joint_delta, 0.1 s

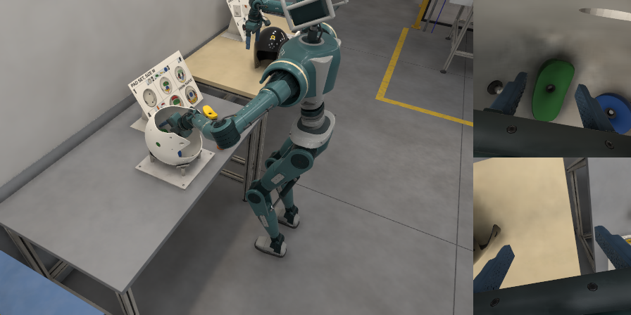R joints 92 68 -81 107 -86 101 -141, 422 -338 317, 0 0 -100, 0 100 0, 110. L joints 53 73 -82 109 17 -37 -14, 521 351 140, 76 -3 -64, -64 -4 -76, 66. Torso joints 425. Base. Camera -282 1358 1151, 30 -67 -68, -89 -45 4

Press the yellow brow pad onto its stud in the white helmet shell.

L592520479523745438332500
